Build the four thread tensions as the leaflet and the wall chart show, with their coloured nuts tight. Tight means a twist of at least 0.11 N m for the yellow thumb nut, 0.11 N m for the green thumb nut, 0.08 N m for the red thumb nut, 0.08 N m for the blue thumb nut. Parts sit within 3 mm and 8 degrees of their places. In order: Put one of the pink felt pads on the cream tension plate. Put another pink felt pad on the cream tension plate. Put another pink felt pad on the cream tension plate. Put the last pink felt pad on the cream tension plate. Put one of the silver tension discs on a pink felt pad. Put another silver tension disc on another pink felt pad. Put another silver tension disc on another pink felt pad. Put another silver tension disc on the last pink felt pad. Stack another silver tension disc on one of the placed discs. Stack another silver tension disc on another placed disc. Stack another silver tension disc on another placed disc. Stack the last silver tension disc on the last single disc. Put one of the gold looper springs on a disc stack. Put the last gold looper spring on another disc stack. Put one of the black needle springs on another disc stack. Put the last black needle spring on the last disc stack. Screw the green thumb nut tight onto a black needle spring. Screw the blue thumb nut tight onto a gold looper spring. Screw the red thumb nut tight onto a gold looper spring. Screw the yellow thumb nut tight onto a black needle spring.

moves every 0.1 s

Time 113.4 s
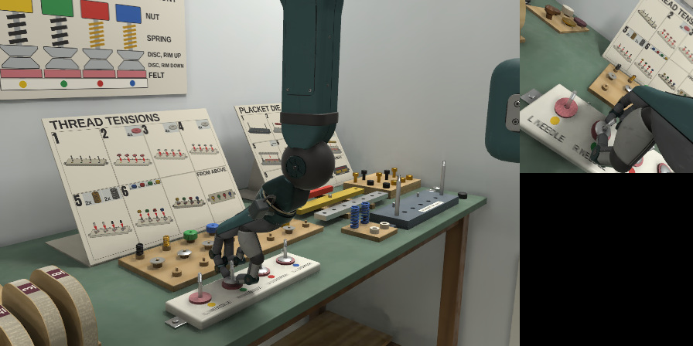C512 R490580424490599489429500571010t517528607i518563608m507544567e526441406

hold
hold
Rt500501499i500498499
R501500500t500500499i500499500
Rt500498500i500502500
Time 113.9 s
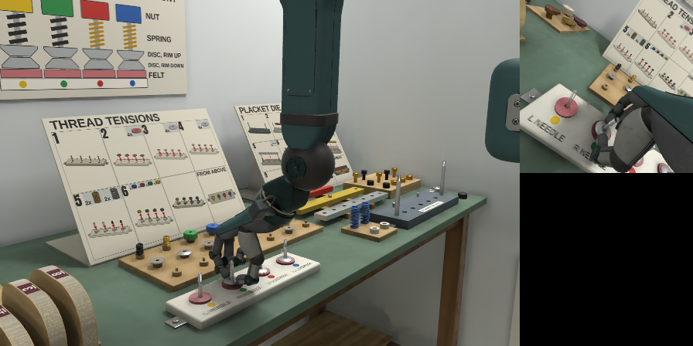C512 R490580424490599489429500571010t517528607i518563609m507544567e526441406

Rt499495502i499505500
Rt499491500i499511499m500500502
Rt500495499i499508499m500499504
Rm500499505
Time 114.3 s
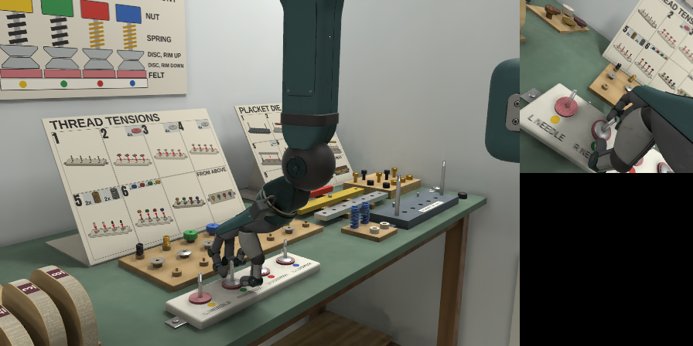C512 R490580424490599489429500571022t516521607i517572608m507544569e526441406

Ri500500499m500500504
Rm500500503
hold
R500494500
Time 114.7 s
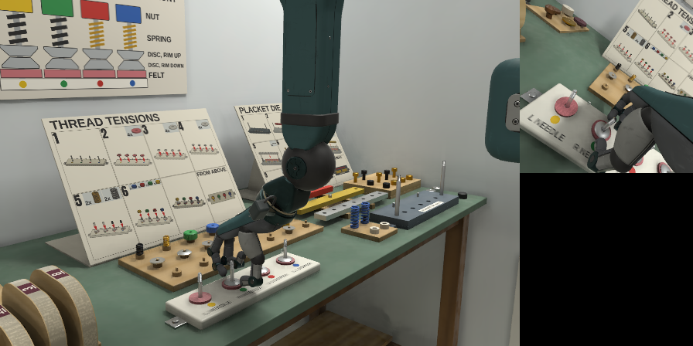C512 R490580424490599489429500571022t517521607i517572607m506543574e526441406

R500484500
R497474503
R491468510500501500500
R482472521500502500500
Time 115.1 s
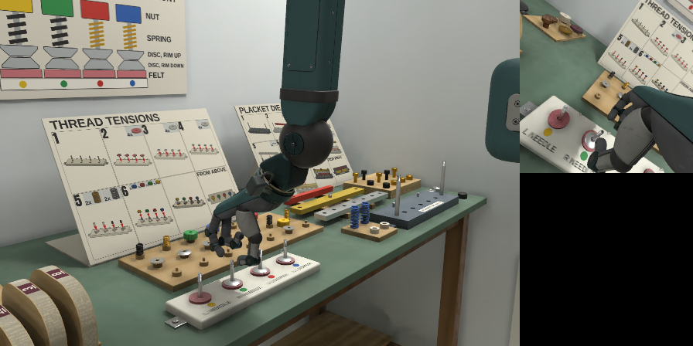C512 R488570425490599490429500571021t517521607i517572607m506543574e530432404

R472482533500503500500
R467492540500503500500
R466500544500503500500
R468506544500503500500
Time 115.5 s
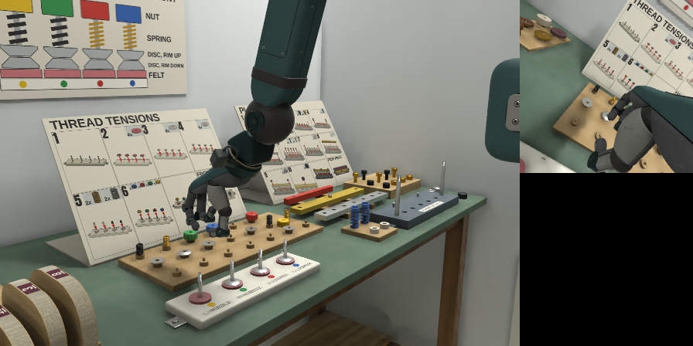C512 R477565439489599490432500573021t517521607i517572607m506543574e531433407

R471511541500503500500
R477516532501502501500
R486520520501501501500
R494517510
